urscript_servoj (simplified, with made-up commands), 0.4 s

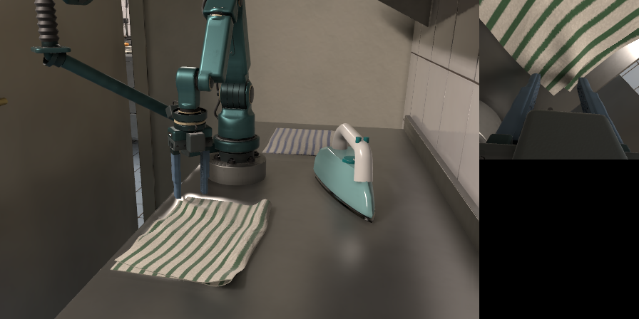R joints 47 16 133 -3 33 -38, 99 -177 32, -5 1 -100, -11 -99 0, 47. Camera 867 -557 379, -80 52 -31, 55 84 0
servoj([0.8242, 0.2798, 2.3244, -0.0555, 0.5774, -0.6680])
rq_move(104)

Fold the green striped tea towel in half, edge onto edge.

servoj([0.5666, 0.2410, 2.1449, -0.0377, 0.8012, -0.7265])
rq_move(60)
